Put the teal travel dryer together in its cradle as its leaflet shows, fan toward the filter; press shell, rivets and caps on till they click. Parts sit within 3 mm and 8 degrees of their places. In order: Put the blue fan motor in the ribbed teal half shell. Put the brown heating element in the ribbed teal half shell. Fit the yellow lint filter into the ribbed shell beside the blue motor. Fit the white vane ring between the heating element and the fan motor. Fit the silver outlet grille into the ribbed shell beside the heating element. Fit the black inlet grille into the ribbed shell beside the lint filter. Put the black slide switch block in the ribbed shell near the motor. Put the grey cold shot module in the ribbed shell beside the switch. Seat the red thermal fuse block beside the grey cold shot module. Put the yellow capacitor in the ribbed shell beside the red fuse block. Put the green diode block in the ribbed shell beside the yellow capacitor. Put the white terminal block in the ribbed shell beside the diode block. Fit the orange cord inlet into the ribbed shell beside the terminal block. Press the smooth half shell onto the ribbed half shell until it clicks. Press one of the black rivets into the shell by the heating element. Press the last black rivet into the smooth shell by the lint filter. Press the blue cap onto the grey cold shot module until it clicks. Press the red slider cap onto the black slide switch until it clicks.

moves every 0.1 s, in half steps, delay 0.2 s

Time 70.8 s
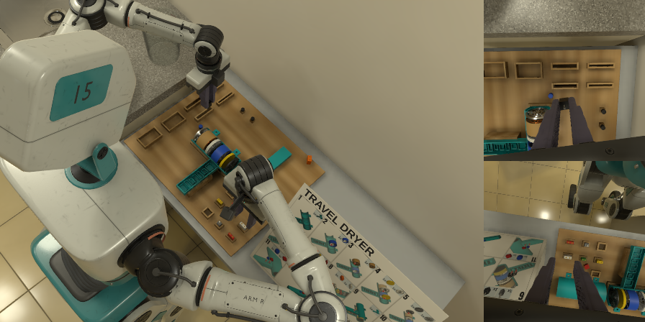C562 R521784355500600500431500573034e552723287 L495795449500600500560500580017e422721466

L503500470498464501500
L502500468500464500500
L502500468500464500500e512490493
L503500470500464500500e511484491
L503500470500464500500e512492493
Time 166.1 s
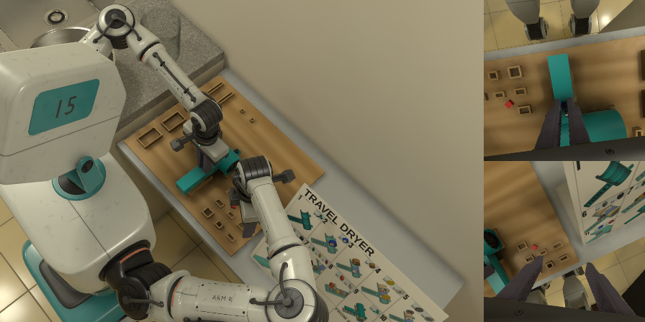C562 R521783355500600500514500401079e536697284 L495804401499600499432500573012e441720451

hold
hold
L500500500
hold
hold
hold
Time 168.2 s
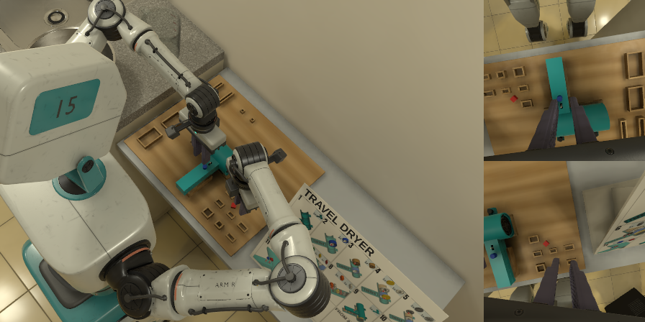C562 R519785365500600500542500409020e538697295 L491791404499600499432500573023e435714453

R492526530501466502500 L429488563
R494530526502466499500 L426498562501500502500
R496532522502464499500 L426500562
R496534518500464500500 L427500564503500500500
R496536515500466500500e505516524 L432500560
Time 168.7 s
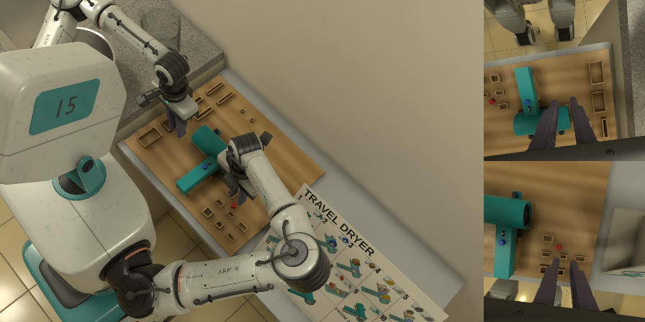C562 R517792373500600500570500429020e540701306 L473783420500600499432500573023e412712463

R496538512500466500500e505516521 L436502555
R499540508500464500500e507520517 L446500545
R499540506500464500500e508522511 L459500536
R500538503503466500500e505522511 L476500522
R500536503502470499500
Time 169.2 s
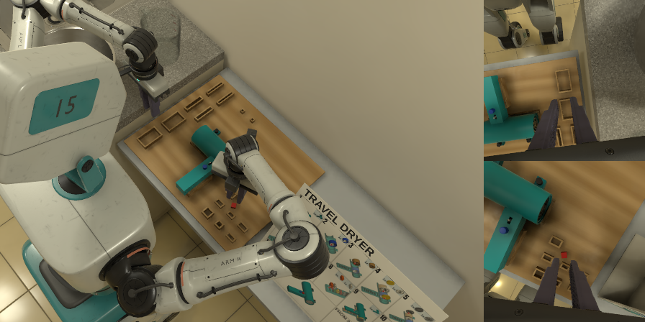C562 R516802377500600499590500457020e541706313 L455783435500600500432500573023e387717467

R500524500500480500500
R500510500
hold
hold
R502512499
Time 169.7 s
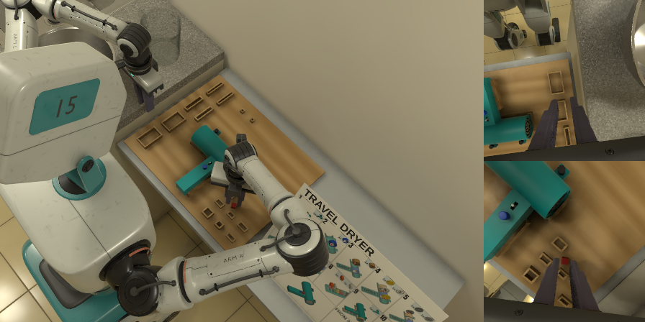C562 R516809378500600500598500478020e542710315 L452783438500600500432500573023e383718467

R502524499
R500528500
R500524500
R500520497
R500514497
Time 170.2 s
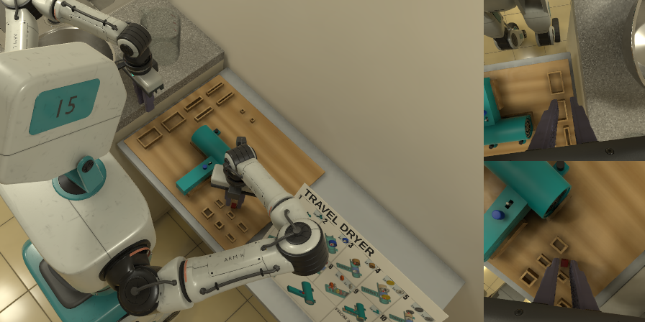C562 R516814378500600500597500478020e543712316 L452783438500600500432499573023e383718467

R500508500
hold
hold
hold
R500500500500500500480
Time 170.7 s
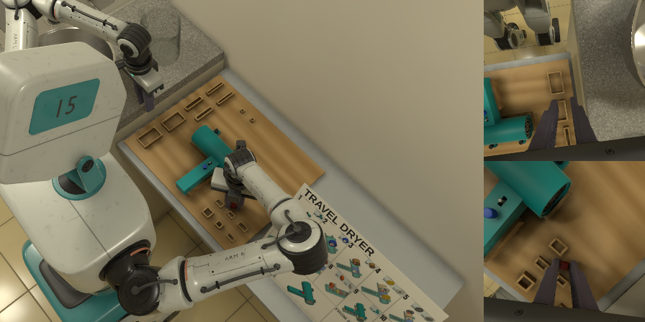C562 R516817377500600500597500478020e543714317 L452783438500600500432499573023e383718467

hold
hold
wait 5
R500476500
R498450501
R494436509500496500500
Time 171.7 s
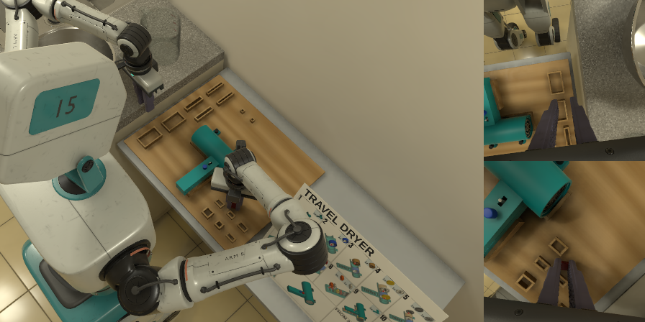C562 R516817377500600500597500478013e543714317 L452783438500600500432499573023e383718467

R490436514500490500500
R492454513500480500500
R496478508500468500500
R496490505500464500500e496496505 L500500500
R496492505500462500500
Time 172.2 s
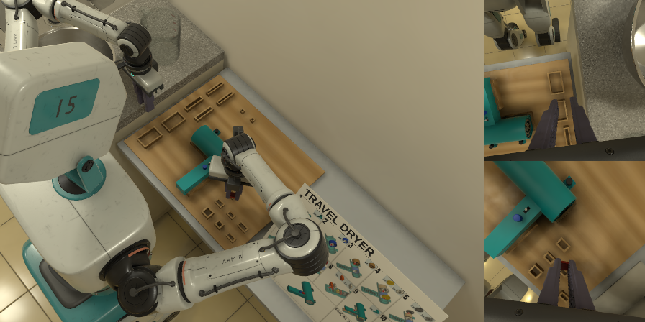C562 R515802380500600500599500486013e542708315 L452783438500600500432499573023e383718467

R496492508500462500500
R496492508500464500500
R496492508500464500500
R496492508500462500500
R494492509500462500500
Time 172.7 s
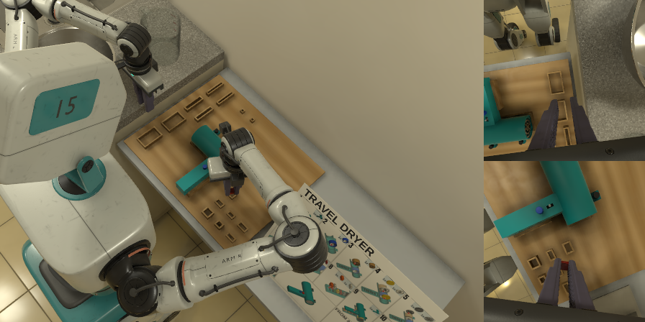C562 R514800381500600500598500521013e541708316 L452783438500600500432499573023e383718467

R494494509500462500500
R494494509500464500500
R494494509500464500500
R494496509500462500500e497498510
R494496509500462500500
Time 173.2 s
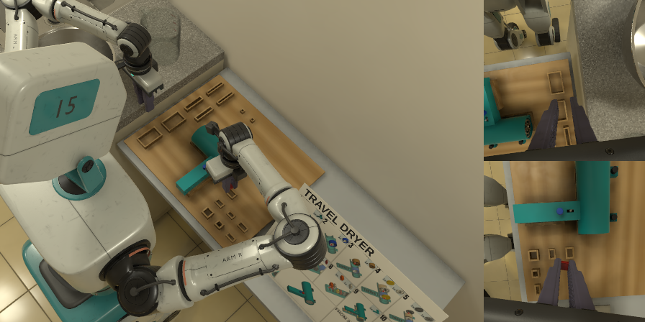C562 R512798384500600500584500555013e541709318 L452783438500600500432499573023e383718467

R494494509500464500500
R493496510500464500500
R493496510500462500500
R494498509500462500500
R494498509500464500500
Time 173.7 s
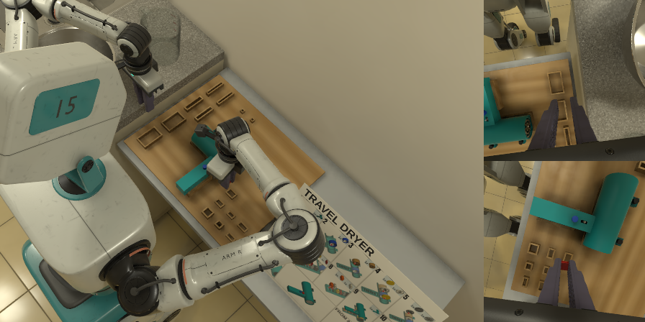C562 R510796386500600500559500581013e541710320 L452783438500600500432499573023e383718467

R494498512500464500500
R494498512500462500500
R494498509500462500500
R494498509500462500500
R493500510500464500500e496502512
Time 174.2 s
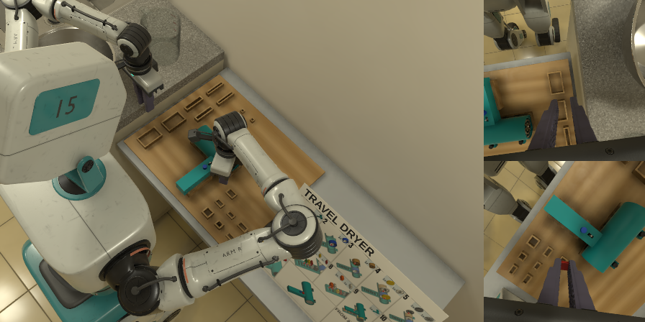C562 R509796389499600500527500596013e541712323 L452783438500600500432499573023e383718467

R493500510500464500500e495500513
R494500512500462500500e496504512
R495500511500462500500e498506511
R494500509500464500500e497502510
R493500510500464500500e497504510
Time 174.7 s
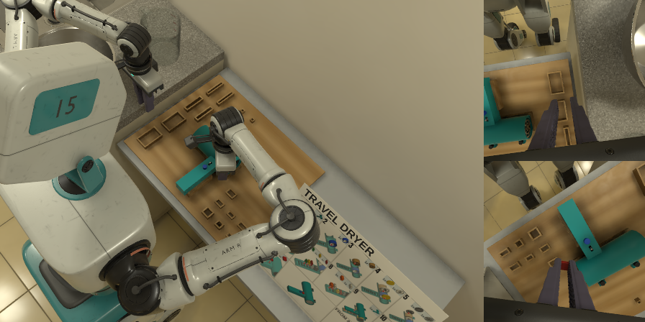C562 R507795392499600500491500600013e540713326 L452783438500600500432499573023e383718467

R493500510500462500500
R493500510500462500500
R493500510500464500500
R494498512500464500500
R492500513500464500500
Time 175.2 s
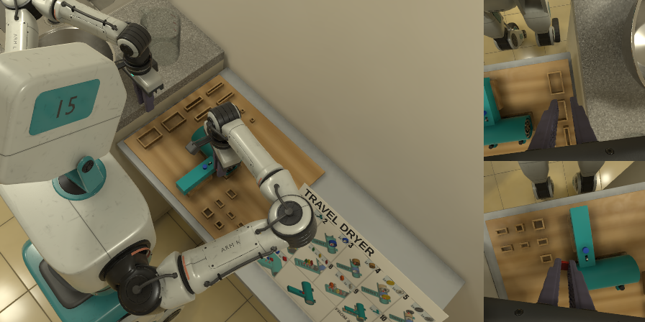C562 R505795395499600500456500590013e539714329 L452783438500600500432499573023e383718467

R485502523500472500500
R477500536500484500500
R475498540
R479500532502498499500
R488500518
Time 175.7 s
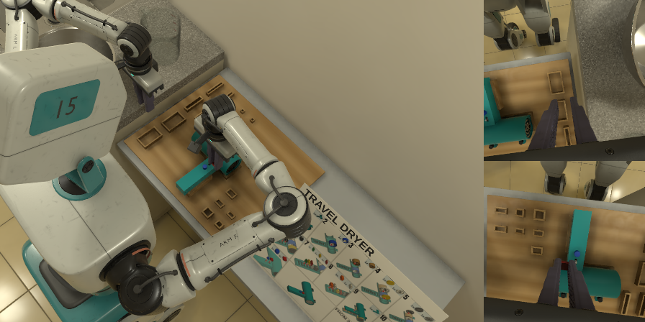C562 R501795401499600499433500574013e537716336 L452783438500600500432499573023e383718467

hold
hold
hold
hold
hold
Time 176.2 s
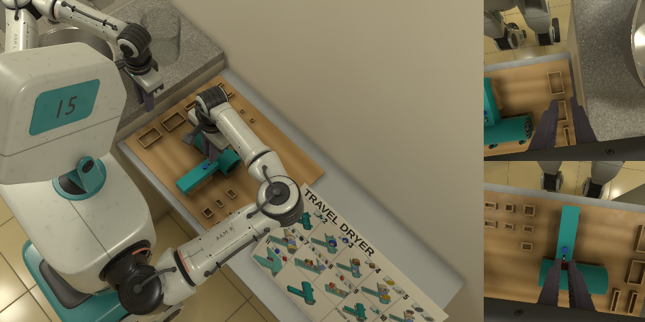C562 R498795405500600500432500574013e534717340 L452783438500600500432499573023e383718467

hold
R502516499
R500530497
R499532498
R500526500
R500522500
R500516500
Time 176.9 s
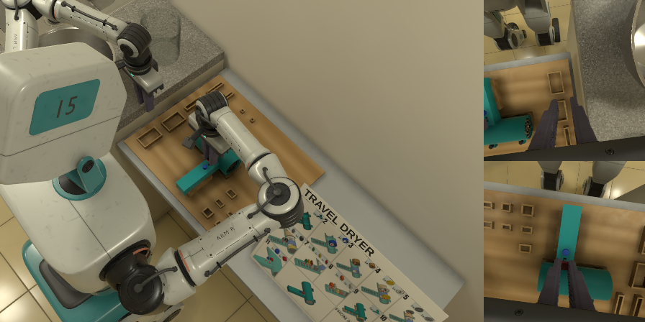C562 R498800405500600500432500574013e535719341 L452783438500600500432499573023e383718467

hold
hold
R500500500498500501500
hold
hold
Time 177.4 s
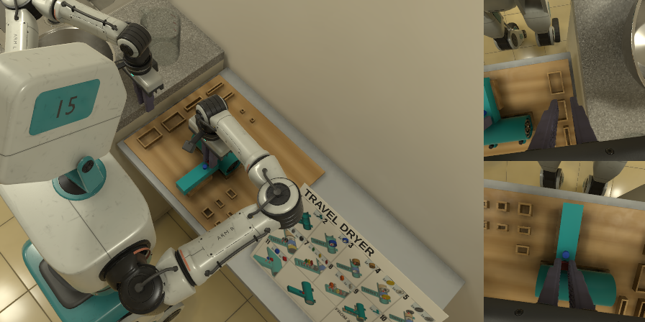C562 R498804405500600500432500574013e535721341 L452783438500600500432499573023e383718467

hold
R500504500
R500508500
R500508500e498496501
R500508500
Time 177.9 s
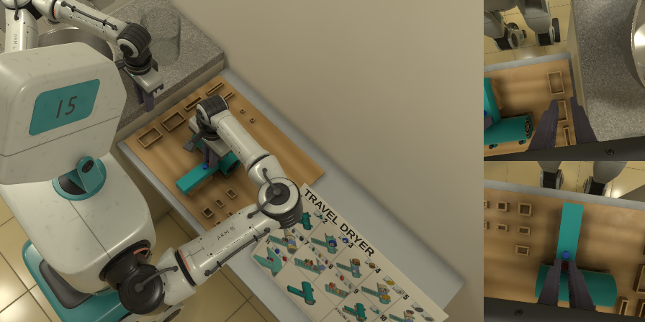C562 R499804405499600499432500574013e535721341 L452783438500600500432499573023e383718467

R500510500
R500512500
hold
hold
R500500500
hold
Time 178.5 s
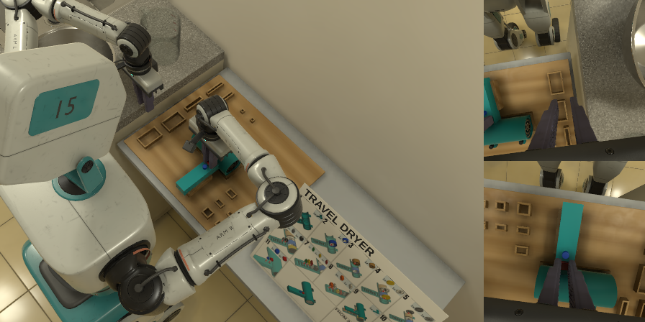C562 R498805405499600499432500574013e534721342 L452783438500600500432499573023e383718467

hold
hold
R501502502500500500531
hold
hold
hold
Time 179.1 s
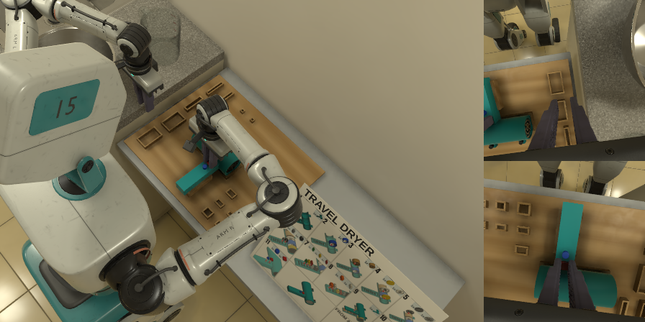C562 R498805405499600499432500574013e534721342 L452783438500600500432499573023e383718467

hold
R500500500
hold
hold
R502492499
R500476497
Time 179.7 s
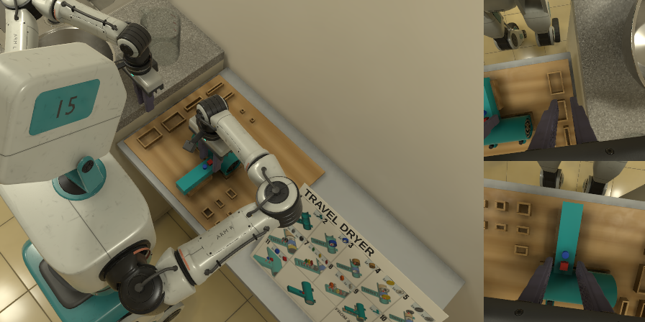C562 R498805405499600499432500574044e534721342 L452783438500600500432499573023e383718467

R503456490
R508436477
R520432456
R533452430
R542476411500500500500
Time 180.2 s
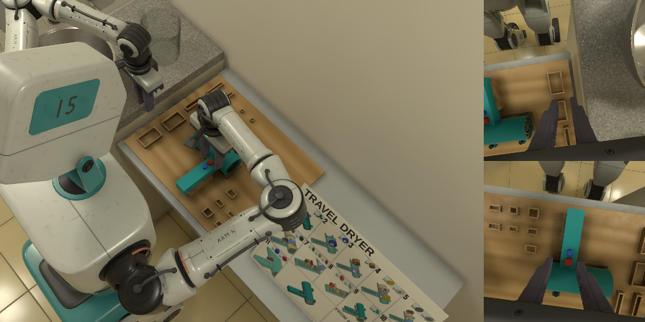C562 R500793401499600499432500574044e535716338 L452783438500600500432500573023e383718467

R545490404e531492399
R545498404e526498395
R545502402e520506393
R545502404499502498500
R541500412
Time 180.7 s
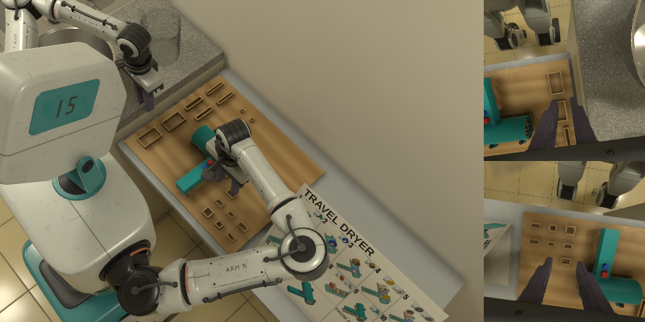C562 R511788377499600500432499574044e544713312 L452783438500600500432500573023e383718467

R534502424
R527502442
R518500463
R508500484
hold
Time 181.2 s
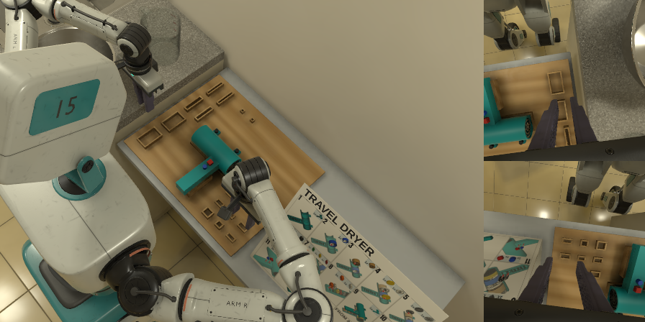C562 R521789357500600501433499574044e545717286 L452783438500600500432500573023e383718467

hold
hold
hold
hold
hold
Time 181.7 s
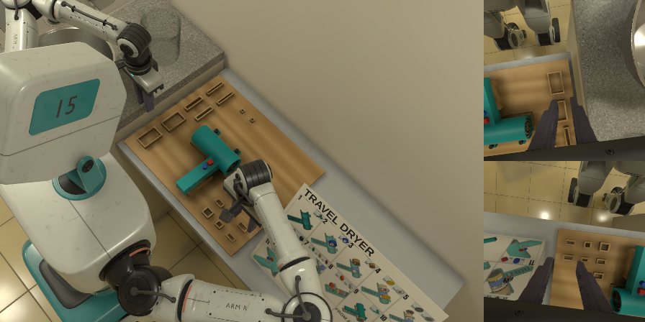C562 R521789356500600500433500574044e545718284 L452783438500600500432499573023e383718467

hold
hold
hold
hold
hold
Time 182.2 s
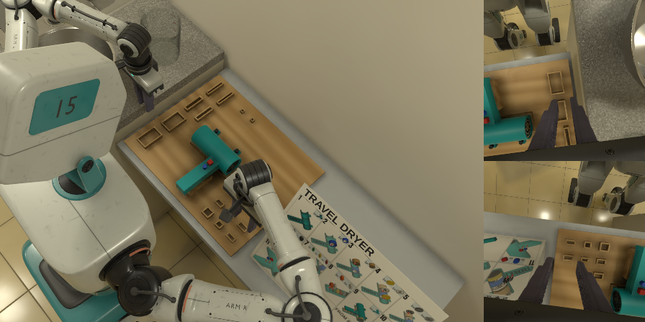C562 R521789356500600500433500574044e545718284 L452783438500600500432499573023e383718467

done
